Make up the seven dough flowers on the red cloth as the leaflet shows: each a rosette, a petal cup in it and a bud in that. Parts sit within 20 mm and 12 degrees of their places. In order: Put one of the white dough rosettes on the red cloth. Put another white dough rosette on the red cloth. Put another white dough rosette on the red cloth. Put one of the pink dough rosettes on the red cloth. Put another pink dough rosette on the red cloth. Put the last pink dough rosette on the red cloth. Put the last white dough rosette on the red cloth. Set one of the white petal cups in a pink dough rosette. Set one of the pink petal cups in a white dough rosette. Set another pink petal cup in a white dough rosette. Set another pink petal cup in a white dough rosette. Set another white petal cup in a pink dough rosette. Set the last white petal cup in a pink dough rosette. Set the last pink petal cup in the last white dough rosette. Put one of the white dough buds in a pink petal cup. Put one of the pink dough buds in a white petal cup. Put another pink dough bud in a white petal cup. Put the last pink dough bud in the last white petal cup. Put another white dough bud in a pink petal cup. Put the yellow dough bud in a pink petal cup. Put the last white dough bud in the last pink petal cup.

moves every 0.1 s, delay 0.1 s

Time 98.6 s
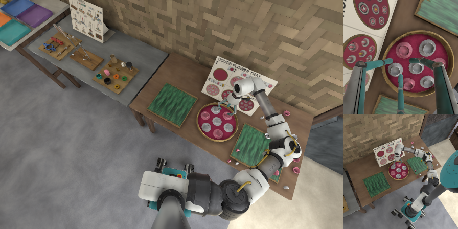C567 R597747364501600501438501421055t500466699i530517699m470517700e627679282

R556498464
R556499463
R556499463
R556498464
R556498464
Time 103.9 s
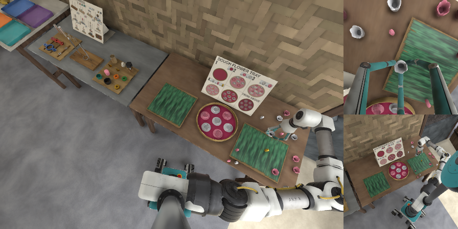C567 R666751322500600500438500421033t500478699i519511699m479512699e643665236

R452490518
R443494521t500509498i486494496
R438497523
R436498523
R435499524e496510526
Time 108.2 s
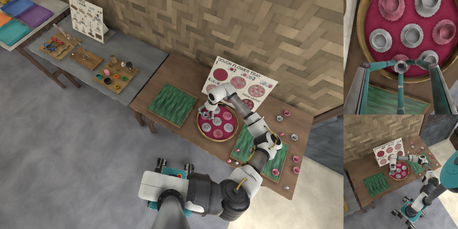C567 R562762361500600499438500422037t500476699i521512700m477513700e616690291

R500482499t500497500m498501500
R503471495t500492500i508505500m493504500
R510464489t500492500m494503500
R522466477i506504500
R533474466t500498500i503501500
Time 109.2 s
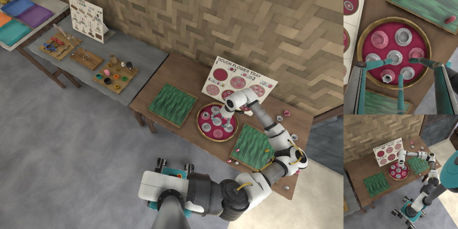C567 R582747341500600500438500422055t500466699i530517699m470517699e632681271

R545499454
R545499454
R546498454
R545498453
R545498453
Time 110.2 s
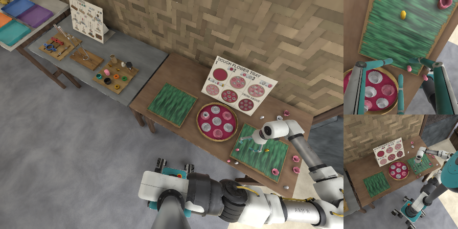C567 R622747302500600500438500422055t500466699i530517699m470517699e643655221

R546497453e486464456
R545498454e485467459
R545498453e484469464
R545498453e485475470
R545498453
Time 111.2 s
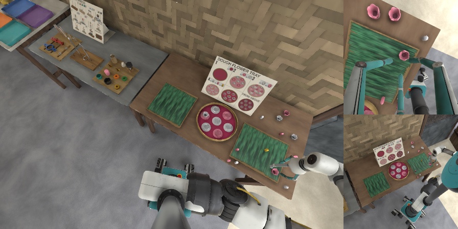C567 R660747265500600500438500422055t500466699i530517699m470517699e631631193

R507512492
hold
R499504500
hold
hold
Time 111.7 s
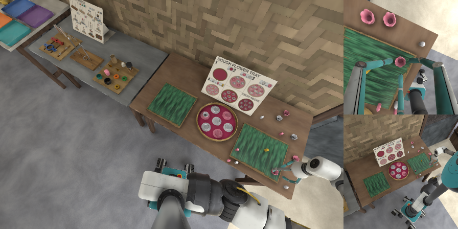C567 R664751262500600499438500422055t500466699i530517699m470517699e631631192

hold
hold
hold
R498499501
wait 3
R498507500t500501500i498499500m502499500
R498516500501500500500t500504500i495497499m506497499
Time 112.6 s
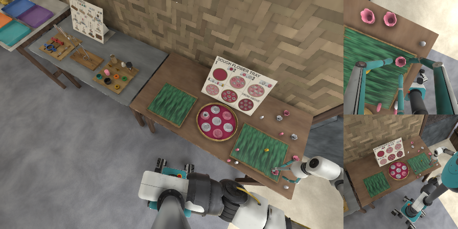C567 R663751262500600499438500422055t500466699i530517699m470517699e631631193

R498523500t500501500i499499500m502499500
R499523500t500503499i496498499m504498499
R498520500t500499501i502501501m498501501
R498515499500500500500t500499501
R498509499t500498501
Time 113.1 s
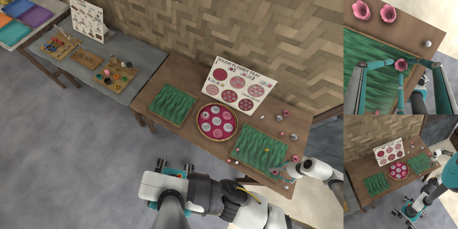C567 R663760263500600500438500422049t500469699i527515699m474515699e633634196

hold
hold
hold
Rt500504500i497499500m503498500
Rt500506500i495498500m505497500
Ri495497500
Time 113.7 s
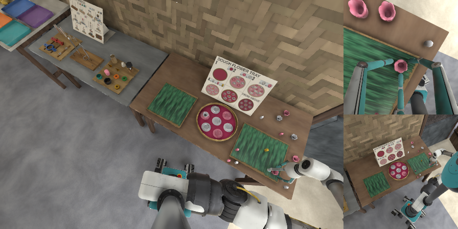C567 R663762263500600500438500422048t500469700i527515700m474515700e634635196

R499498500t500506500i495497500m505497500
Rt500506500i495497500m505497500
Rt500506500i495497500m505497500
R499497500t500503499i497498499m504498499
R499489500t500506498i491495497m509495497e498501495
R499479500t500510496i486492495m514492495e496498492
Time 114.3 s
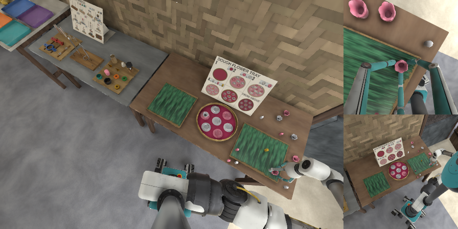C567 R663762263500600500438500422036t500476700i522513700m479512700e634635196

R498470499t500511497i485491495m515491495e494495490
R498467499t500511497
R499475500
hold
Rt500510497
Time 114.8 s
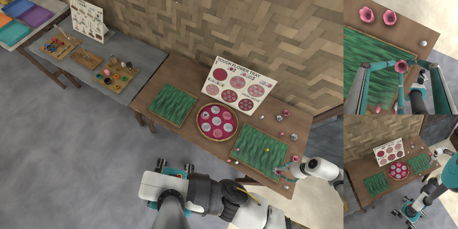C567 R663752262500600500438500422034t500477699i521512700m480512700e631632192

hold
hold
R492493507
R486488516500499500500
R476487530
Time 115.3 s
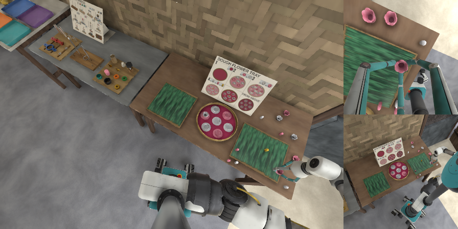C567 R662750264500600500438500422034t500477699i521512700m480512700e631632192

R469491540
R463496549500499500500
R460498553
R459499555500498500500
R458498556
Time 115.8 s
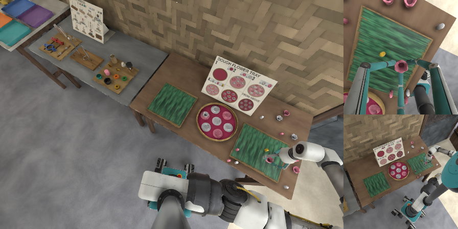C567 R648747282500600500439500421034t500477699i521512700m480512700e635636200

R458498556
R458498556500499500500i485492495m515492495
R458499555
R458499555500499500500
R458499554500499500500
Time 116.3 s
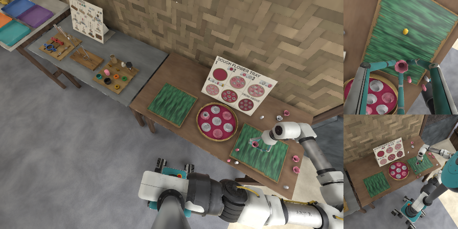C567 R631747306500600500440500420034t500478699i521512700m480512700e642652218

R458498555e500538557
R458498555500499500500
R458498555501498499500
R457498555
R457498554
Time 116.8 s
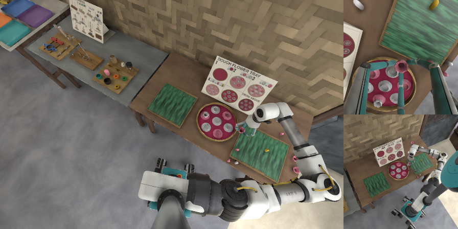C567 R614747330500600500442500419034t500478699i521512700m480512700e642669243

R458498555500499500500
R458499555
R458499555
R458499554501499499500t500509498i484493495m516491494
R459498552
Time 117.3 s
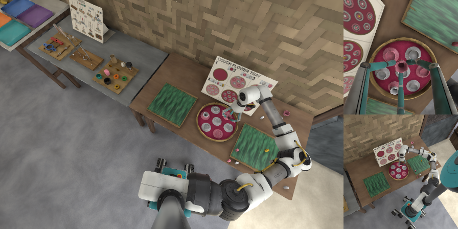C567 R596747353499600499443499418034t500478699i521512700m480512700e633679270

R462499548501498499500
R468502541
R475505531
R485509518
R492511508i485492495m516493495
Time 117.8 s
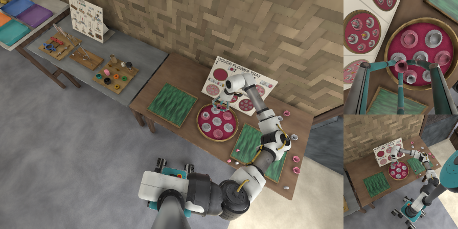C567 R583749372500600499445499417034t500477699i521513700m480511699e620682290

R497508502
hold
hold
hold
hold
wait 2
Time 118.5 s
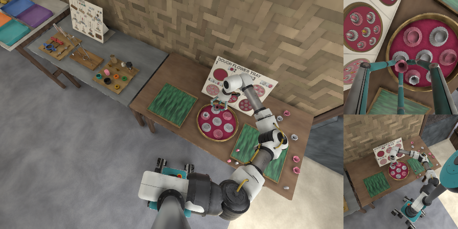C567 R582751373500600500445500417034t500477699i521512700m480512699e619683292

R499499498
hold
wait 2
R500507500
R501515501500499501500
R501521501
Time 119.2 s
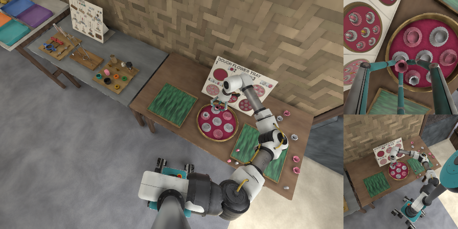C567 R582753373500600500445500417034t500477699i521512700m480512699e619683292

R500522500
R499518499
R499513499
hold
R499502499
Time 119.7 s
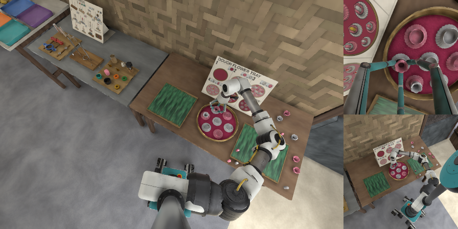C567 R582761373499600500445499416034t500477699i521512700m480512699e618687291

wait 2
Rt500507498i488494496m512495496
R499498500t500502500i496498499m504498499
Rt500499500i501500500m499500500
R499496500i501501500m499500500
R499490499t500498500i501501500m499501500
R500482498t500498500i502501500m498501500
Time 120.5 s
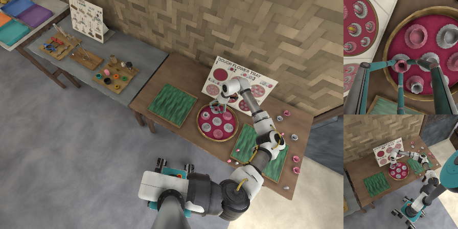C567 R582761373499600500445500416037t500476699i522513700m478512700e617687291

R505471495t500494500i504502500m495503500
R512464489t500492500i507504500m492504500
R526466479t500493500
R540474468
R551486460
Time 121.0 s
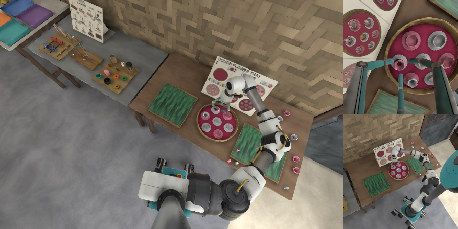C567 R587750370499600500445500416053t500467699i529517700m471516700e622682288

R555493457
R556497457
R555498456
R556498456
R556498456
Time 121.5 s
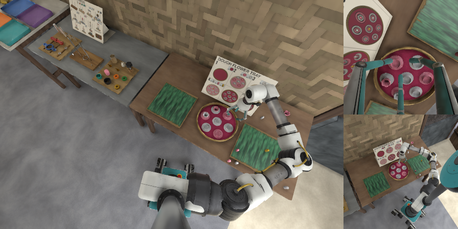C567 R610747353499600501445500416056t500466699i530518700m470517700e635677267

R556499457
R556499456
R556499457
R556498456
R556498457
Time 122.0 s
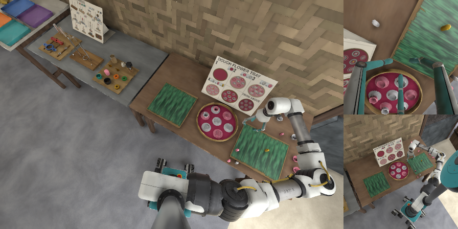C567 R634747335499600500445500416056t500466699i530518700m470517700e642670246

R556498457
R556498456
R556499456
R556498456
R556499456
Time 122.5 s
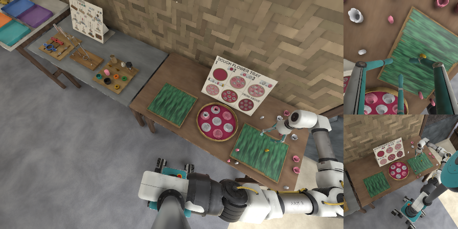C567 R659747317499600500445500416056t500466699i530518700m470517700e643661229

R556498456
R556498457
R556498456
R555498457
R553500458
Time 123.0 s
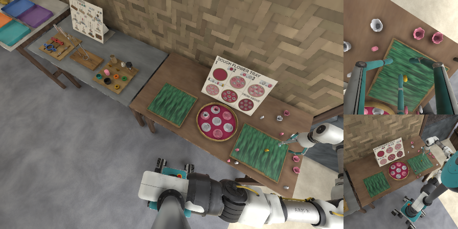C567 R683747298499600500445499416056t500466699i530518700m470517700e642655221

R548502462
R538508470
R527513478
R514516487
R505515494
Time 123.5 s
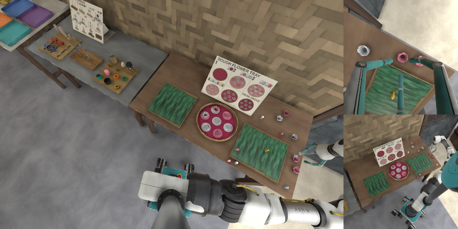C567 R703750284499600500445499416056t500466699i530518700m470517700e642655221

R500509497
R499503499
hold
hold
hold
hold
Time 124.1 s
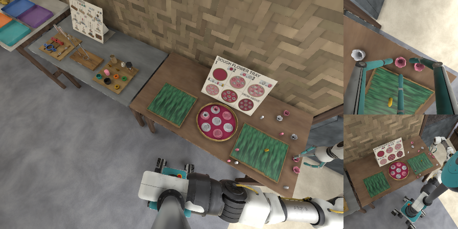C567 R705755282499600500445500416056t500466699i530518700m470517700e642657221

hold
R498498500
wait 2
R497505499500501499500t500502500i497498499m503498499
R496513499t500506499i491495498m509495498
R497519499500500499500t500501500i498499500m503499500
R498520499m499501501
R498517499i504502501
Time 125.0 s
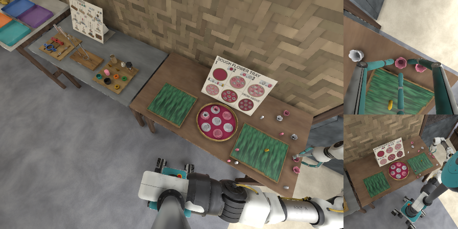C567 R704758283500600500445500417044t500470699i524514698m476514698e642657222

R498513499
R498508499
hold
hold
hold
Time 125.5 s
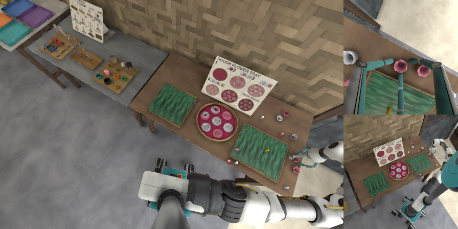C567 R704764282500600500445500416051t500468699i528516699m472516700e642660223

hold
Rt500504500i496498500m505497500
hold
Rt500504500i496498500m505497500
Rt500504500i496498500m505497500
Rt500504500i496498500m505497500
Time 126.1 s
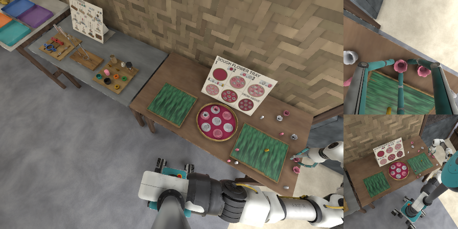C567 R704765282500600500445500416042t500472699i524514699m478513700e642660223

Rt500504500i496497500m505497500
Rt500501500i499499500m502499499
Rt500504499i494496498m507496498
Rt500509497i488494496m512493495
Rt500511497i485492495m515491495
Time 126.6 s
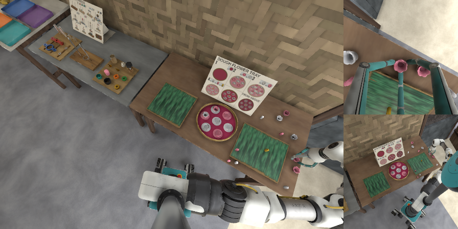C567 R704764282500600500445500416036t500475699i522512699m480511700e642660223

R498493499
R498483499
R499473499
R499466499
R498470499
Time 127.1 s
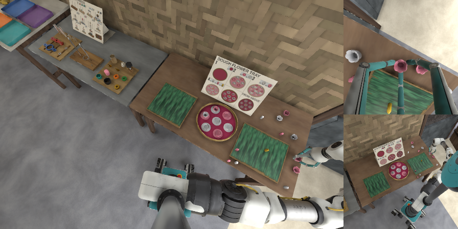C567 R704759282500600500445500416034t500476699i521512699m481511699e642658222

R498481500
hold
hold
hold
R498498499
R497496499
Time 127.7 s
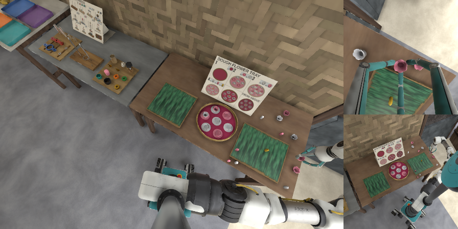C567 R704753283500600500445500416034t500476699i521512699m481511699e642655220

R492489501
R484481505
R469480511500499500500
R456484516
R445491521
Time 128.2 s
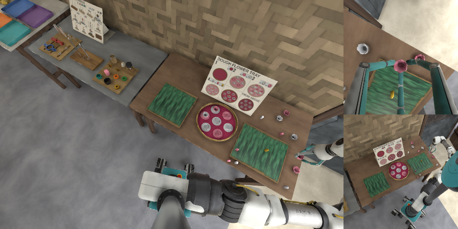C567 R698748285500600500446500416034t500476699i521512699m481511699e642652218

R440495522e499497492
R437497523500499501500
R438497523
R438498523500499501500
R437499524
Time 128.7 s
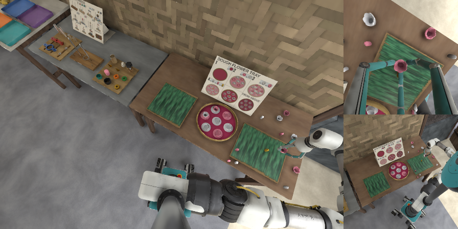C567 R673747295501600500446500416034t500476699i521512699m481511699e641649214

R437499524500499501500i486493496m513491495
R437499523
R438498523500499500500
R437499523500499501500
R438498524
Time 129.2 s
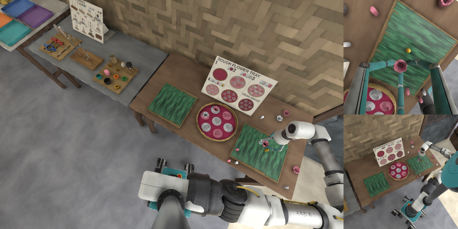C567 R646747305501600500448500415034t500475699i520513699m481511699e642652218

R438499523500499501500
R438499524
R438499523500499500500
R437499523500499500500
R438498523e497524539
